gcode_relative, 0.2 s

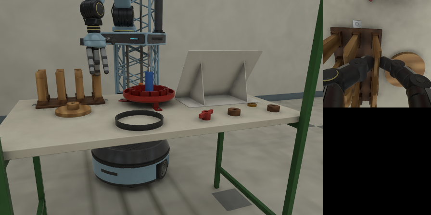R 610 196 901, 4 5 -100, 71 70 6, 3, tips 0 -16 176, 30 117 163, 0 11 178, -30 117 163. Base. Camera 1555 971 1063, -87 -40 -28, -42 91 2

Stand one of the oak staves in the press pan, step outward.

G91 G1 X-1.9 Y5.3 Z36.7 A-0.1 B-0.4 C-3.0 S0.0
M100 (thumb) 0.0 1.9 0.1
M100 (index) 0.0 -4.5 3.9
M100 (middle) 0.0 -1.0 0.2
M100 (ring) 0.0 -4.8 3.8
